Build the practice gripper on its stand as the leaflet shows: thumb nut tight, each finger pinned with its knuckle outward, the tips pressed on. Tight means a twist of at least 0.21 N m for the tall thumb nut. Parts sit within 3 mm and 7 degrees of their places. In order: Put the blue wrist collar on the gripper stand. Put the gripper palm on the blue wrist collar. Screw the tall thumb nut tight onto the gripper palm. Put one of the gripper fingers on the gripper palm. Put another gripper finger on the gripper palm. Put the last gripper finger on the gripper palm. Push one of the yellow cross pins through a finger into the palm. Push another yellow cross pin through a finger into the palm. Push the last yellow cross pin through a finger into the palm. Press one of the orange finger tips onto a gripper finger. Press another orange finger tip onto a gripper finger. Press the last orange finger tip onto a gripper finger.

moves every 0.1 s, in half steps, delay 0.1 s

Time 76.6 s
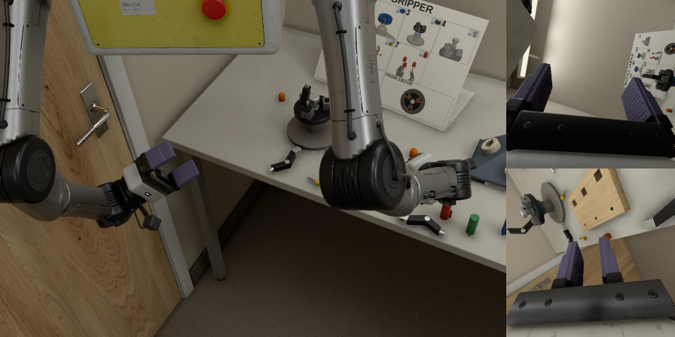C547 R564741456472570566527572436024e528657387 L448700443588463529527590534094e397646391

R535514471474550555500
R535518471472552556500
R535520471471552555500
R537524472470552552500
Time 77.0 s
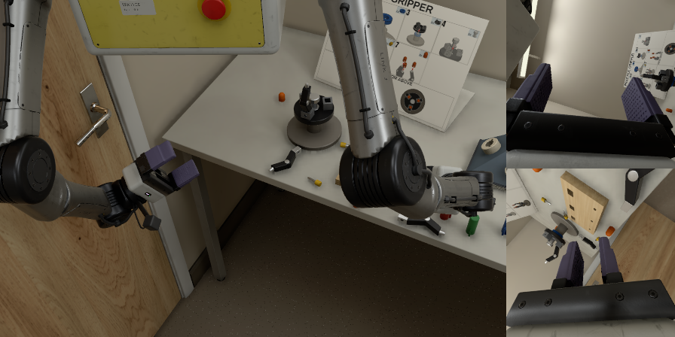C547 R572745450467570563471556422024e536657389 L448700443588463529527590534094e397646391

R537528472470552552500
R537534472470550552500
R534540473471548548500
R529548476473544542500
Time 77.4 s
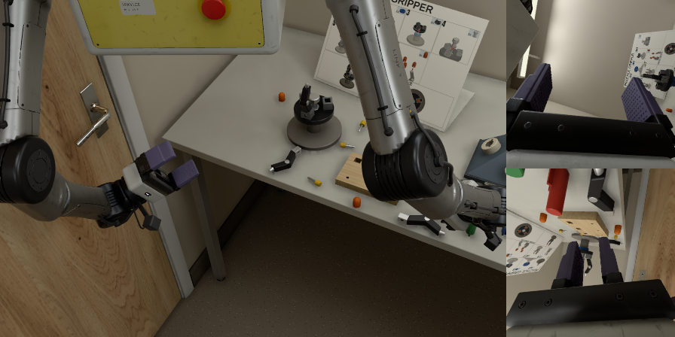C547 R579751444463570561432525431024e543659393 L448700443588463529527590534094e397646391

R521548481477536535500
R511530491486520520500
R505510496494506505500
R501502498497500500500
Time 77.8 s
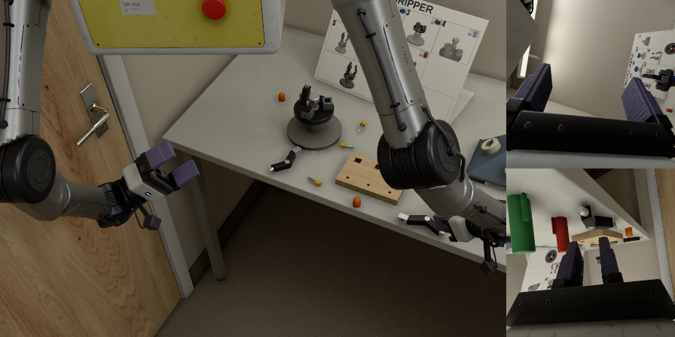C547 R583759441462570560416500446024e550663401 L448700443588463529527590534094e397646391

R500500500
hold
R497504500
R494518508500498500500
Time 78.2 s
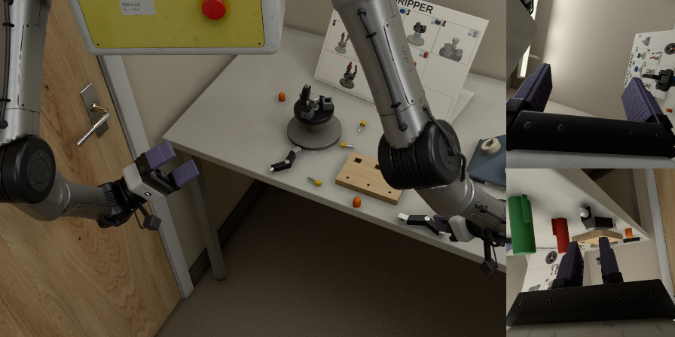C547 R583759441462571559416500446024e550663401 L448700443588463529527590534094e397646391

R490532517
R491534520500498500500
R491530513
R494528508
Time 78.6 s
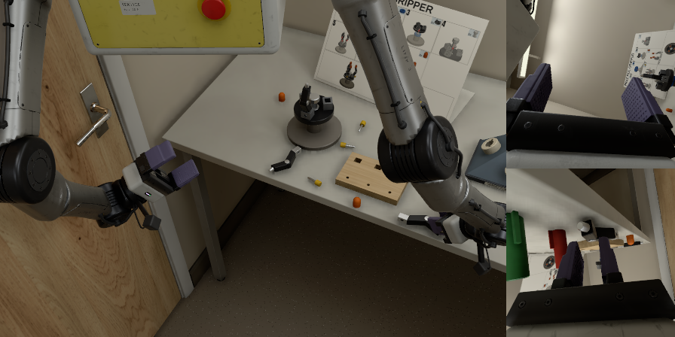C547 R581766445461571559417500445024e552667409 L448700443588463529527590534094e397646391

R494526508
R497514508
R499504502
hold
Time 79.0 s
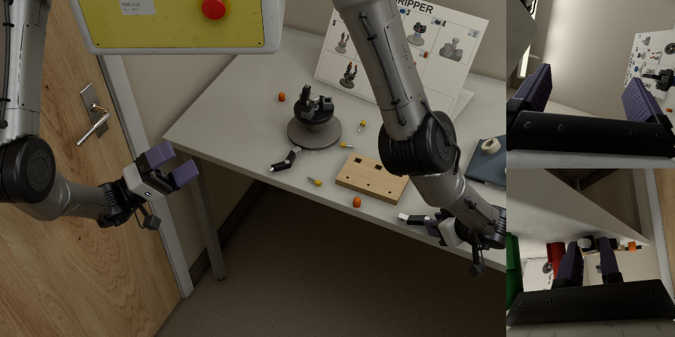C547 R580769446461571559417500445024e553669413 L448700443588463529527590534094e397646391

R500500500500500500476
hold
hold
hold
hold
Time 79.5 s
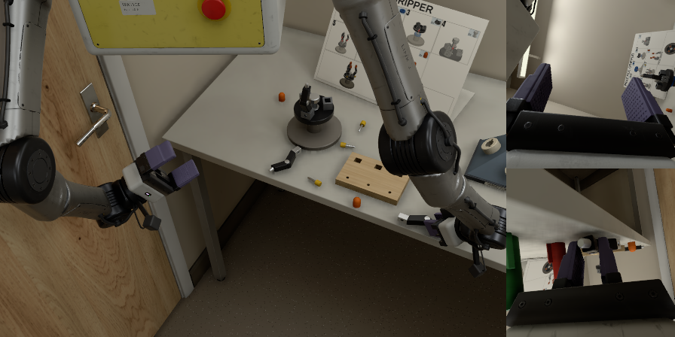C547 R580769446461571559417500445016e553669413 L448700443588463529527590534094e397646391

hold
hold
hold
R500474500
R500446500
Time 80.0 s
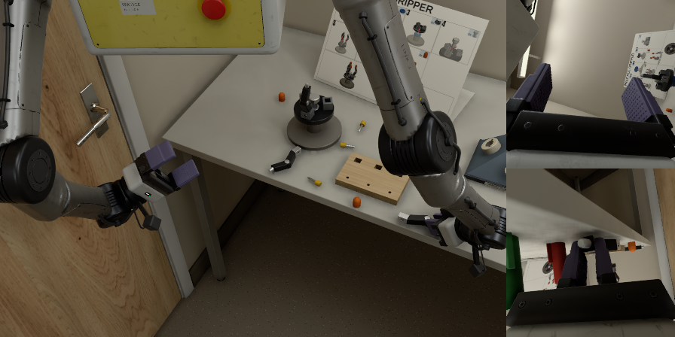C547 R580767446461571559417500445015e552668411 L448700444588463529527590534094e397646391

R499418494
R498404499
R500434500
R499476502
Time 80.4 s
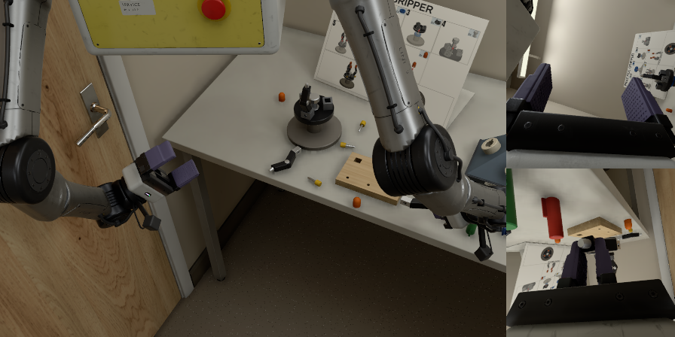C547 R580752446461571558417500444015e547661396 L448700443588463529527590534094e397646391

hold
hold
hold
hold
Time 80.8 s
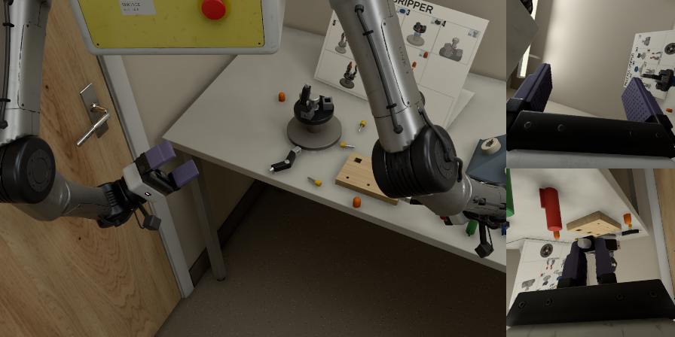C547 R580751446461571559417500445015e547659394 L448700443588463529527590534094e397646391

R503500500
hold
R503500500
hold
hold
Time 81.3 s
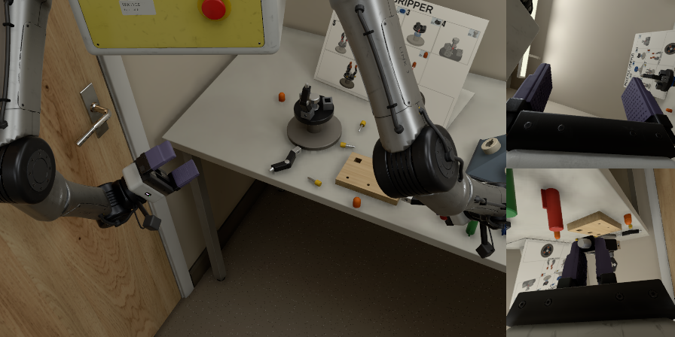C547 R580751446461571559417500445015e547659395 L448700443588463529527590534094e397646391

B500500501
B496502509
B490505523
B482508539
B476511553
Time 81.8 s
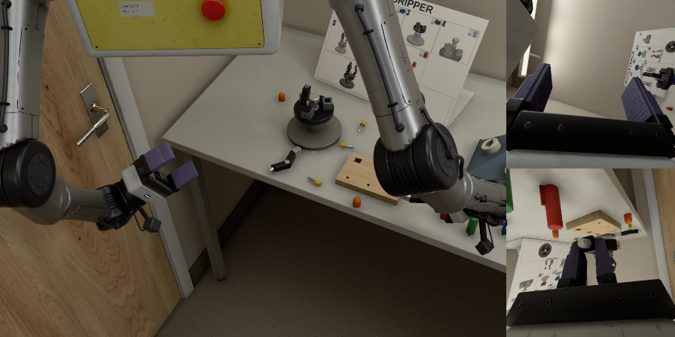C547 R579751449458571557419500441015e548659396 L447700440587463533525590536094e399646383

B472514563
B471517569
B471519570
B473519567
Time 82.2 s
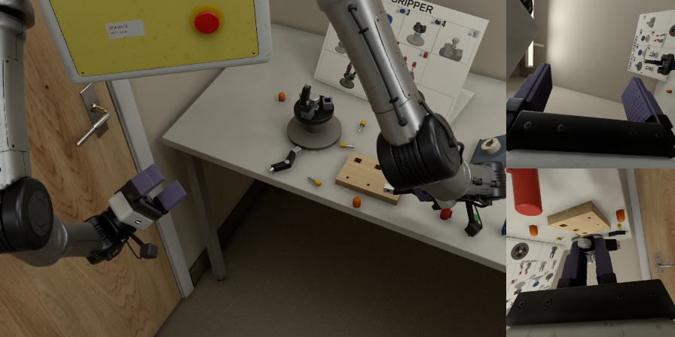C547 R571751457449571549430500428015e549659400 L442700427580463547519590539094e403646365

B477518559
B483516548
B489512534
B494506518
